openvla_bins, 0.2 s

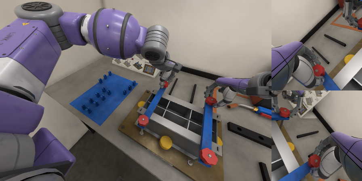R 305 40 367, 0 70 71, 1 -71 70, 30, tips 14 27 124, 24 73 125, 6 71 125, -10 40 66. L 136 -32 437, -2 70 72, -73 49 -49, 29, tips 16 -28 124, 24 -72 125, 6 -72 125, -10 -40 66. Base. Camera 434, 0 -70 -71

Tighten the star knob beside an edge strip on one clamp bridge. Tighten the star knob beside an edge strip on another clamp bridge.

128 128 128 128 153 154 32 130 146 120 127 119 126 128 119 125 128 127 126 128 128 128 128 154 154 29 130 114 121 127 136 125 127 135 125 128 128 127 128 128 128
